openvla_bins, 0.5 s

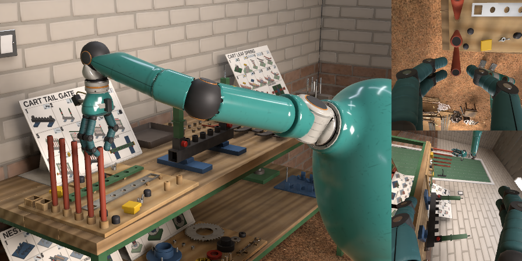R 455 29 1919, -88 -8 -47, 26 -90 -35, 126, tips 0 -75 146, 12 74 147, -12 74 147. L -244 44 1444, 0 96 27, 58 -22 78, 30, tips 0 24 145, 12 -23 147, -12 -23 146. Base. Camera 1523, -1 -96 -28

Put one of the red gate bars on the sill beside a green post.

128 128 128 128 128 128 255 128 128 128 128 128 128 128 128 128 128 131 129 128 128 128 42 128 124 128 128 133 128 128 131 128 128 128 128
